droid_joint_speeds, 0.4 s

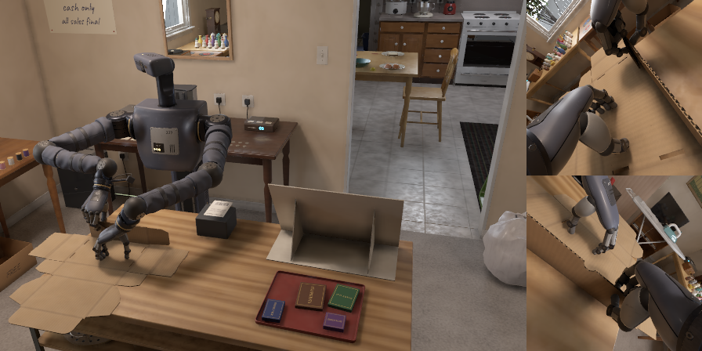R joints 84 35 -90 115 43 -85 80, 538 -94 46, 7 -7 -99, 100 2 7, 0, tips 18 39 104, 18 59 112, 6 47 65, -10 40 59, -21 40 53. L joints 79 14 -78 50 107 -68 -59, 643 16 17, 2 -1 -100, -3 100 -1, 62, tips 15 -8 124, 21 -82 125, 5 -87 125, -12 -86 122, -28 -88 109. Torso joints 649. Base. Camera 1845 807 945, -88 -20 -43, -21 98 -3

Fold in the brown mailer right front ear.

[0.00, 0.00, 0.00, 0.00, 0.00, 0.00, 0.00, 1.00, -0.004, -0.010, 0.014, -0.005, 0.027, 0.012, 0.000, -0.002, -0.004, 0.000, 0.004, -0.004, -0.001, 0.003, -0.006, 0.00, 0.00, 0.00, 0.00, 0.00, 0.00, 0.00, 0.51, 0.000, 0.000, 0.000, 0.000, -0.005, -0.001, -0.001, 0.003, -0.001, 0.000, 0.000, 0.000, 0.000, 0.000, 0.000, 0.000, 0.000, 0.000, 0.000]
